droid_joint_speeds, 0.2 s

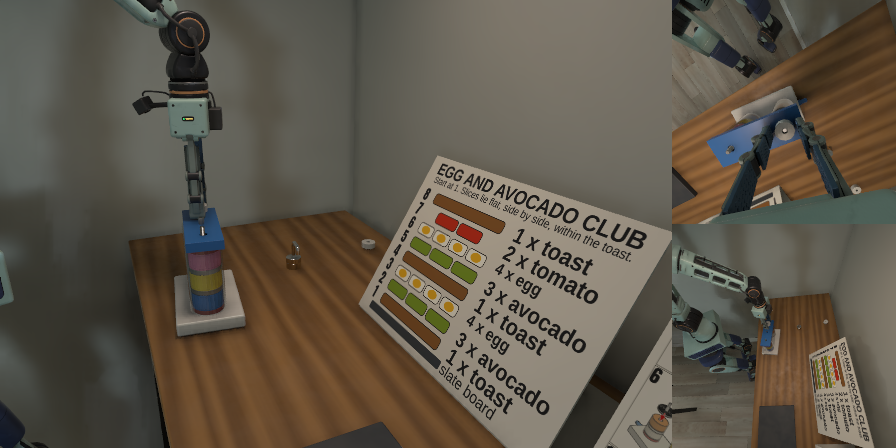R joints 29 12 13 119 -3 50 -158, 401 -120 183, -1 0 -100, 60 80 0, 42. Torso joints 405. Base. Camera -56 -887 452, 68 65 -34, 69 -73 1

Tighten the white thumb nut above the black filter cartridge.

[0.00, 0.00, 0.00, 0.01, -0.01, -0.01, -0.08, 0.69, 0.000, 0.000, 0.000, 0.00]
